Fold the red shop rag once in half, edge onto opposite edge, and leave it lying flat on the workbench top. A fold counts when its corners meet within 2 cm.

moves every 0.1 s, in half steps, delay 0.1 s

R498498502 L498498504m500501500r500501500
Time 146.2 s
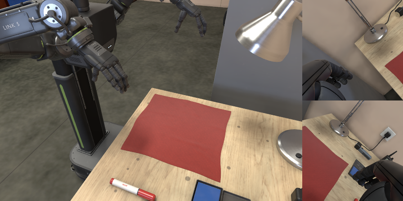C539 R469581372500600500592500461081t513490603i518589604m503590605r489590602l476588586e375556383 L533576446500600500408500539080t513510603i518411604m503410605r489410602l476412586e497530530

R512506498t500506501i500494501m500494500r500494500l500496502 L500508494t500494501i500506501m500506500r500506500l500504502
R530518489t500511501i500489501m500488500r500488500l500491504 L502524478t500489501i500511501m500512500r500512500l500509504
R556534477t500511501i500487501m500488500r500488500 L505548460t500489501i500513501m500512500r500512500
R577552467t500512500i500489500m500488500r500489500 L509568446t500488500i500511500m500512500r500512500
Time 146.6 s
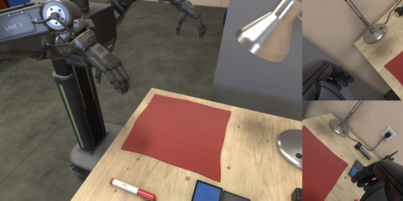C539 R471581371500600500592500461076t513495604i518583605m503584605r490584602l476584588e376555382 L533577445500600500408500539076t513505604i518417605m503416605r490416602l476416588e497530529

R589564462t500511500i500489500m500488500r500488500l501493502 L511582438t500488500i500511500m500512500r500512500l501507503
R593574460498498498500t500512500i500489500m500488500r500488500l501489502 L509590438498498498500t500488500i500511500m500512500r500512500l501511502e525554432
R591580462t500512500i500489500m500488500r500488500l500484502 L507596440t500488500i500511500m500512500r500512500l500516502
R589584462t500501500i500500499m500499500r500495500l500491501 L507600446t500499500i500501500m500501500r500505500l500509500e529570437
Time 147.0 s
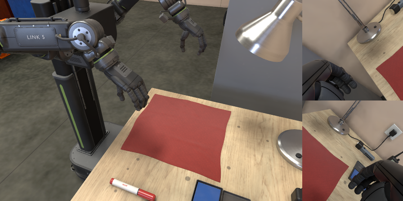C539 R484591364499600501592501461047t513509605i518568606m503569605r490569602l477574591e388550380 L535590435500600501408499539046t513491605i518432606m503432605r490431602l477426592e500536519

R585590466500498496500t501513498i500494499m500497499r500495500l500493500 L505602450t501487498i500506499m500503499r500505500l500506500e531578443
R581596466t500501500i500496500m500497500l500499500 L505606456498498500500t500499500i500504500m500503500l500500499e537592451
R573602471t500503500i500496500m500495500r500497500l500498500 L503608462t500497500m500505500l500503500e539600459
R565608473498498498500t500504500i500498500m500499500 L503610468t500492498i500505499e541614465
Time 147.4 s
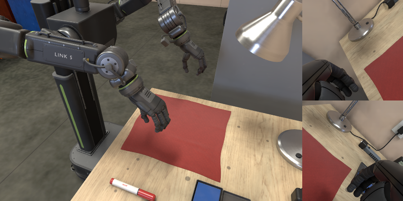C539 R500608357499600501593501462030t513519604i518561605m503562605r490561602l477563592e404550378 L536608425500600500407500538030t513481604i518439605m503438605r490439602l477437592e505548510

R552606479t502522494i500490498m500495499 L502604476t502474492i500514496m500507498e537616473
R538600485t500501500i500499500m500499500 L502596484t500495499i500503499m500502499e530608481
R524584492 L500580492t499508502i500496501m500499500e522592488
R512566498i500505501 L500562498e516574494
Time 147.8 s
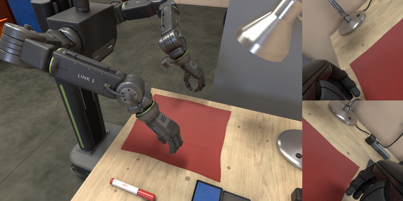C539 R508623353499600500593501463014t514530602i518555604m503559605r490560602l477562592e417555377 L536624421500600500407500537007t514466600i518449603m503444604r490440602l477439592e511566505

R504544500 L498540502m500498501e512556496
R500524502 L498522502
hold
hold
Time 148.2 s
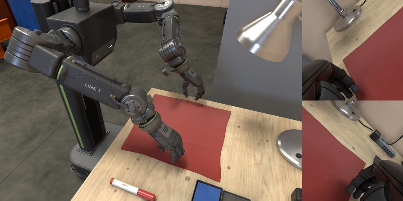C539 R510632353500600500593500463027t513520604i518559605m503560605r490560602l477562592e421557376 L536632420500600500407500537027t512480604i518441605m503440605r490440602l477439592e513575505

hold
L498498504500498500500
hold
hold
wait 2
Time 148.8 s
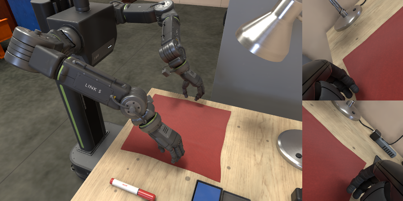C539 R510632353500600500593500463027t513519604i518560605m503560605r490560602l477562592e421558376 L536632420500600500407500537027t512481604i518441605m503440605r490440602l477439592e513576505

R498496506 L498498504
L498496506
R496496506
hold
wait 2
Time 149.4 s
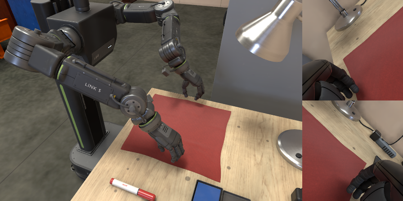C539 R510632353500600500593500463027t513519604i518560605m503560605r490560602l477562592e421557376 L536632420500600500407500536027t512481604i518441605m503440605r490440602l477439592e513576505

hold
R500508504 L498508502
R500524504500498500500 L498524502500502498500
R498536504 L498536502
R498540504 L498540502
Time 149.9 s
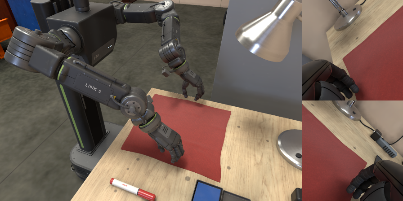C539 R510633353500600500593500463027t513519604i518560605m503560605r490560602l477562592e421558376 L536633420500600500407500537027t512481604i518441605m503440605r490440602l477439592e513577505

R498532504 L498532502
R498522504 L498522502
R498512504 L498512504
R496510502 L498508504
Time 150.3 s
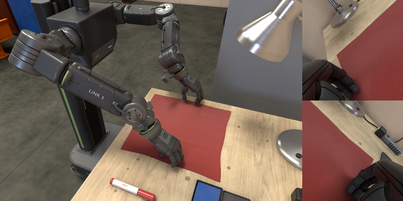C539 R510639353500600500593500464028t513519604i518559605m503559605r490560602l477562592e423560376 L536639420501600500407501537028t512481604i518441605m503440605r490440602l477439592e513580504

R498508502
L500506502
hold
R498506500t501498501 Li500499500
Rm500500501 Lt500502501
hold
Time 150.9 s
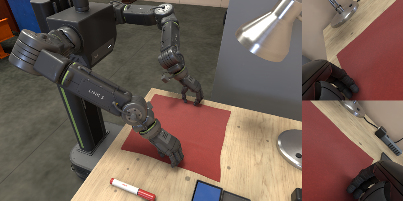C539 R510639353500600500593500464027t512520604i518560605m503560605r490560602l477562592e424560376 L536639420501600500407501537027t513480604i518441605m503440605r490440602l477439592e513580504

hold
Lt500503501
Rt501502500i500498500m500497500r500497500l500498500 Lt500499500i500502500m500502500r500503500l500503500
R498506502t500505500i500496500m500495500r500495500l500496500 L500504502t500495500i500504500m500505500r500505500l500505500
Ri500495500r500495500l500496500 Li500504500r500505500
R498504502t500505500i500495500m500495500r500495500l500495500 Li500504500m500505500r500505500l500505500
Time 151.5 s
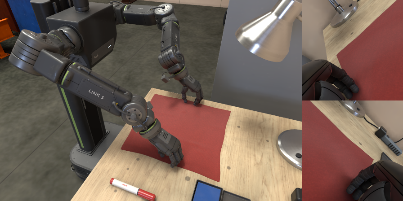C539 R510639353500600500593500464025t512520605i518558605m503557605r490558602l477560592e424560376 L536639420500600500407500537025t513479605i518442605m503442605r490442602l477441592e513580504

R500504500t501506500i500495500m500495500r500495500l500495500 Lt500495500i500504500m500505500r500505500l500505500
Rt501506500i500495500m500495500r500495500l500494500 Lt500495500i500504500m500505500r500505500l500506500
Rt501506499i500495500m500495500r500494500l500494500 Lt500494500i500504500m500505500r500505500l500506500
Rt500507499i500495500m500495500r500494500l500494500 L500504502t500493499i500504500m500505500r500505500l500506500
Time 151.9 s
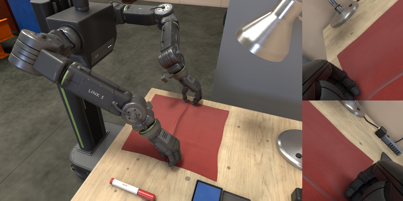C539 R510639353500600500593500464015t512524605i518552605m503551605r490552602l477554592e424560376 L536639420500600500407500537016t512476605i518447605m503448605r490448602l477447592e513580504

Rt500507499i500495500m500495500r500494500l500494500 Lt500493499i500505500m500505500r500505500l500506500
Rt500505500i500495500m500495500r500494500l500494500 Lt500493499i500505500m500505500r500505500l500506500
Rt500504500i500495500m500495500r500494500l500494500 Lt500495500i500505500m500505500r500506500l501506500
Rt500504500i500495499m500495500r500494500l501494500 Lt500496500i500505500m500505500r500506500l501506500
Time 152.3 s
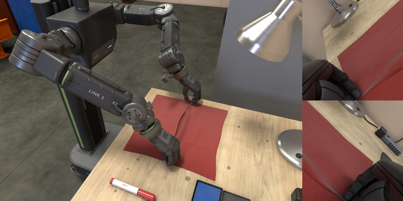C539 R510639353500600500593500464004t513530604i518547605m503546605r490545603l476548592e424560376 L536639420501600500407501537005t512470604i518451605m503453605r490454602l476454592e513580504

Rt500505500i500494499m500495500l501495500 Lt500495500i500505500m500505500r500506500
Rt500506500m500495500 Lt500494500i500506499m500506500
Rt500502499m500500499 Li500507498m500501499
Rt501509498m500497499 L498504502t500493498i500505499m500503499
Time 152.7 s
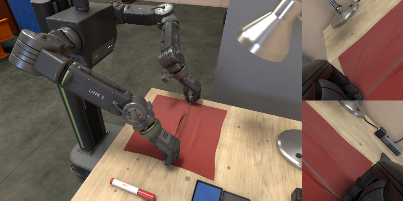C539 R510639353500600500593500464000t512531606i518542606m503542606r489539603l477541592e424560376 L536639420501600500407501537000t513468606i518456606m503457606r489461603l477460592e513580504

Rt501516494i499493497m501494497 Lt501486495i499508497m500505497
Rt502522492i499490496m501492497 Lt502480492i498511496m501508497
Rt502522492 Lt502479491i498511495
Li499510496
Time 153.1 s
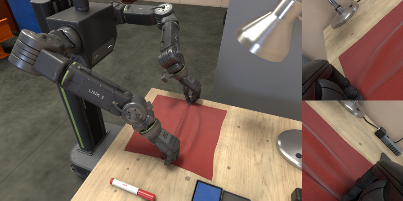C539 R510639353500600500593500464000t512532605i518542605m504541606r489539603l477540592e423560376 L536639420501600500407501537000t513467605i518459605m503458606r489462603l477461592e513580504

hold
Rm500493497
Ri497491496 Lt501480492m500508496
Rt502521492
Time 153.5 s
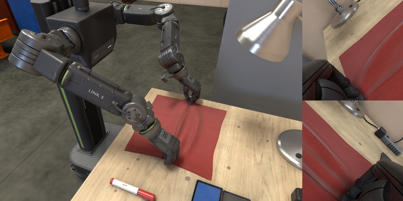C539 R510639353500600500593500464000t513533606i520540605m503541606r489539603l477540592e423560376 L536639420501600500407501537000t513466605i520460605m504458607r489462603l477461592e513580504

Rt502522492m501493497
hold
R498502500i497490496 L500502502
R498490500 L500490502500498500500e500504498
R500472502500502500500 L502472502t501480492e500496500
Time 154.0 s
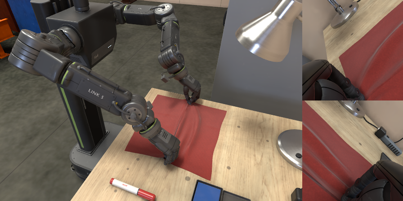C539 R510639353500600500593500464000t512534606i519540605m502540606r489539603l477540592e423560376 L536639420501600500407501537000t513466605i520460605m503458606r489462603l477461592e513580504

R502442502 L502442502
R504414504500502498500 L502414500
R508388504498500494500 L506388500498500496500
R514374500498500492500 L514374498498500494500
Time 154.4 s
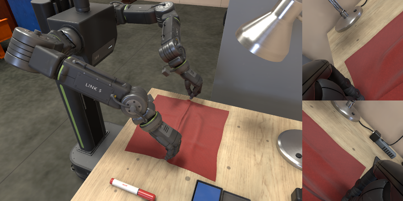C539 R511629353501600500593499463000t511540604i518538604m502538605r489539603l477540592e421558376 L537629420501600500407501536000t512459603i519462604m503461605r489462603l477461592e513577505

R528370493496500490500 L528372491496500492500
R540374487496500490500t502497501i500503501m501504500r500504500l500504500 L542376487496500488500t501504501i498496501m500498500r500496500l500496500e478450480
R556392483496500488500 L556394481496500488500
R564414481496500488500 L564414479496500486500t501503501
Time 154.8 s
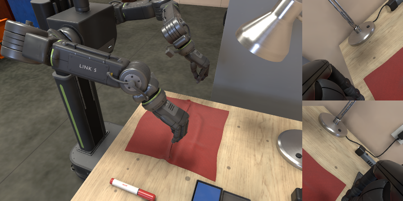C539 R514611352505600498593494463000t511540604i518539604m502538605r489539603l477541592e419553378 L541611418505600498407505536000t512460603i519461604m503460605r489461602l477460592e511569504

R562442479496500488500t501498500 L562442479496500488500i500498501m500499500
R554466483496500490500t501497500i500501500m500501500 L554464483496500488500t501500500
R536484489496500492500 L536482491t501501500
Rt500498500i501501501 Li501499500
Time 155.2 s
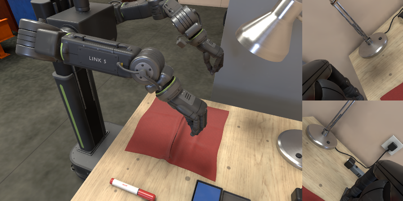C539 R526600347512599496592488463000t511538604i518541605m503541605r489542603l477544592e427553380 L552600413511599496408512536000t511461603i518458605m503458606r489458603l477457592e507566499

Rt500499500m499501501 Lt501501500i501500500
L500498504498500498500
Rt500501499i500499500 Lt500502500
Ri500499500
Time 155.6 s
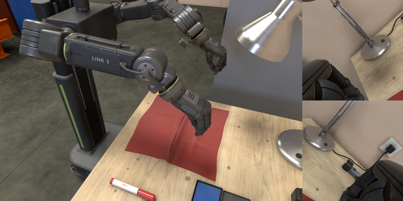C539 R527599347513599495592486463000t511539603i519542605m502541605r489542603l477544592e428553380 L553599413513599495408514536000t511461603i519459605m503458606r489458603l477457592e506567498

Rm500501500 Lt500501500m499500500
Rt500498500i500501500
Rt500499500 Lt500500499
Ri500501500
Rt500501499i501501500 Li501499500
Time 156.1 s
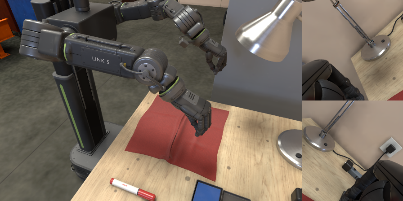C539 R527599347513599495592486463000t511538603i519541605m502541605r489542603l477544592e428554380 L553599413513599495408514536000t510461602i519459605m502458605r489458603l477457592e506567498

hold
hold
R490516506500500502500t500499500i501503501m499502501r500501500 L490518504500500502500t500501500i501496501m500499500r500499500l500499500
R484538510502500506500t499491501i501509502m499508501r500507500l499505500 L480540504502500504500t500508501i502490503m500493501r500493500l500495500
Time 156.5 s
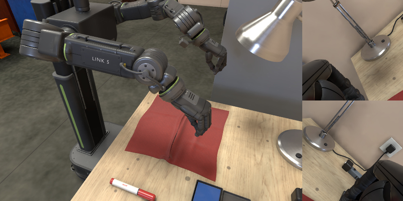C539 R527600347513599495592486463000t511538602i519540605m502541605r489542603l477544592e428554380 L553599413513599495408514536000t510462602i519461604m502458605r489458603l477457592e506567498

R476564514502500508500t499481502i501519503m498517502r500516501l499513500 L474568506502500508500t499519502i502480503m499486501r500488500l499486500
R474584516504500510500t500478501i501523502m500518500r499517500l500517500 L470586507502500510500t500523501i502476502m499484501r500485500l500485500
R474596516504500512500i501515500r499513500l500514500 L472600509504500512500t500517501i500483501m500486500r500490499l500489500
R476602514504500512500t501492500i500510498m501507499r500507499 L474604506504500512500t501508500i499491498r500494500l501492500
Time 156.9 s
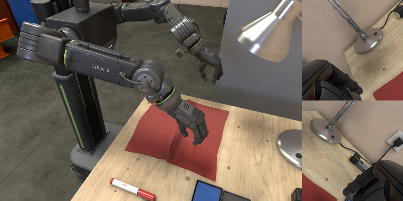C539 R524610349509600497592490463025t510520604i520557608m501558606r489558603l476558592e427555379 L549610414509600496407510536024t510480604i521442608m501444607r489445602l477443592e508571499

R482604512504500512500i499504498m501503499r501503499l500504499 L480606506504500512500i498497498m502496499r500494500l500494500
R486606510504498512500t501500501i498502499m501501500 L484606506504500512500t501500500i498500498
R490594508504498512500m501500500 L490594504502500512500t501499500
R494576506t501501500 L494578504502498510500r500499500
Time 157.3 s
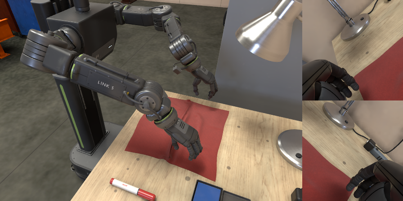C539 R521628350502600499593498463035t511515604i519563606m502562606r490562602l476563591e429559378 L546628414502600499407503537034t511485604i519437606m503438606r489438602l477437592e510579499

R496548504502500506500t501501500 L496550504t501499501
R496524504t501501500i499499499 Lt502499501i499501500
Lt501499501
hold
